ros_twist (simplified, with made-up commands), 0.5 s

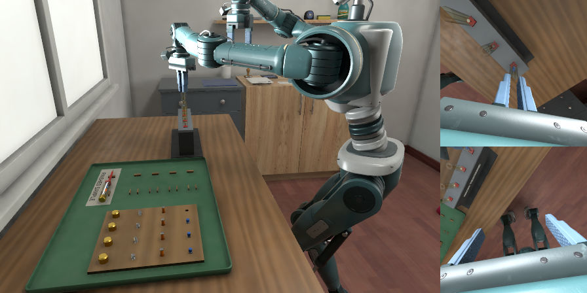R 417 -2 331, 0 0 -100, 0 -100 0, 110. L 609 98 185, 0 0 -100, 97 -25 0, 14. Base. Camera -187 1048 442, 51 -77 -38, -84 -55 0

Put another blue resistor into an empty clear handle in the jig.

right_twist: {linear: {x: 0.000, y: 0.000, z: 0.000}, angular: {x: 0.00, y: 0.00, z: 0.00}}
right_gripper: {position: 0.110}
left_twist: {linear: {x: -0.071, y: 0.085, z: 0.041}, angular: {x: 0.00, y: 0.00, z: 0.00}}
left_gripper: {position: 0.021}
cmd_vel: {linear: {x: 0.000, y: 0.000}, angular: {z: 0.000}}
